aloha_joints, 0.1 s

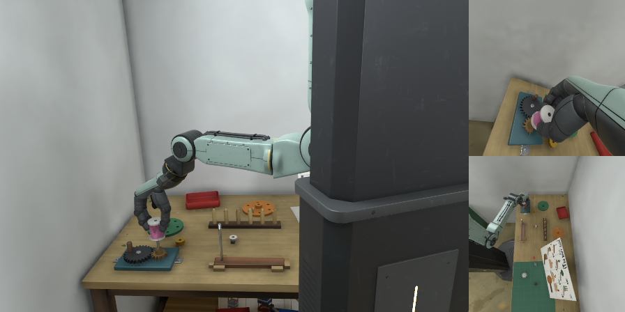R joints -46 -7 98 1 -53 -1, 377 337 876, 0 0 -100, 69 72 0, 28, tips 20 31 148, 31 78 150, 8 79 150, -13 48 73. Torso joints 835. Base. Camera -502 328 1321, 93 -24 -29, -26 -96 -5
[-0.801, -0.130, 1.709, 0.009, -0.931, -0.009, 0.25, 0.020, 0.031, 0.148, 0.031, 0.078, 0.150, 0.008, 0.079, 0.150, -0.013, 0.048, 0.073, 0.835, 0.000, 0.000, 0.000]

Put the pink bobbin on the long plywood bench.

[-0.799, -0.132, 1.795, 0.015, -1.017, -0.019, 0.12, 0.020, 0.040, 0.146, 0.030, 0.075, 0.149, 0.008, 0.074, 0.148, -0.013, 0.050, 0.070, 0.834, 0.000, 0.000, 0.000]
